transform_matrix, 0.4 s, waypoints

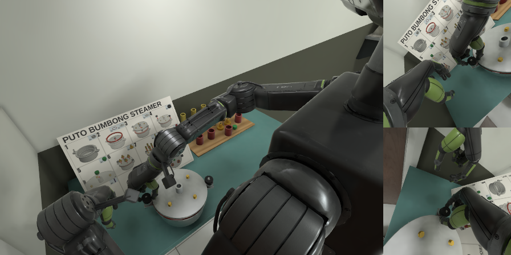R 383 262 927, 0 0 -100, 50 86 0, 16, tips 16 25 125, 15 68 126, 7 43 74, -10 41 66, -20 40 60. L 370 367 971, 0 0 -100, -93 36 0, 36, tips 15 -21 124, 24 -72 125, 7 -72 125, -10 -40 66, -21 -39 60. Base. Camera 11 356 1470, 61 -49 -62, -66 -75 -6
right matrix: -0.864 0.504 0.001 0.383 0.504 0.864 0.004 0.262 0.001 0.004 -1.000 0.927; gripper: 0.016; thumb: 0.016 0.025 0.125; index: 0.015 0.068 0.126; middle: 0.007 0.043 0.074; ring: -0.010 0.041 0.066; little: -0.020 0.040 0.060
left matrix: -0.359 -0.933 -0.002 0.370 -0.933 0.359 -0.003 0.367 0.003 0.001 -1.000 0.971; gripper: 0.036; thumb: 0.015 -0.021 0.124; index: 0.024 -0.072 0.125; middle: 0.007 -0.072 0.125; ring: -0.010 -0.040 0.066; little: -0.021 -0.039 0.060
base: 0.000 0.000 0.000

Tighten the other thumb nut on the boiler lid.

right matrix: -0.856 0.518 0.000 0.383 0.518 0.856 0.001 0.262 0.000 0.001 -1.000 0.926; gripper: 0.012; thumb: -0.002 0.029 0.125; index: 0.031 0.065 0.126; middle: 0.007 0.043 0.073; ring: -0.010 0.041 0.065; little: -0.021 0.040 0.059
left ring: -0.010 -0.041 0.066
base: 0.000 0.001 0.001
